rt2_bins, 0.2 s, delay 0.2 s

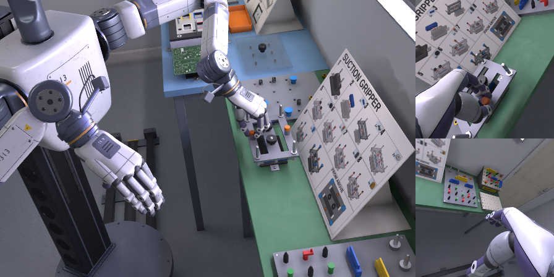R 477 -263 1129, 0 0 -100, 100 0 0, 96, tips 15 -12 123, 21 106 124, 4 106 125, -13 107 122, -28 104 102. L 506 221 900, 1 -2 -100, -100 -10 -1, 8, tips 15 -34 124, 24 -57 125, 6 -57 124, -10 -42 58, -22 -41 52. Base. Camera 934 -709 1754, -40 65 -64, 89 45 -10

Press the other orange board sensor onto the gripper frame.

0 128 128 128 128 128 128 0 128 128 128 128 128 128 128 128 128 128 128 128 128 128 128 128 128 131 128 128 128 255 128 127 128 127 129 128 128 129 128 128 128 128 128 128 128 128 128 128
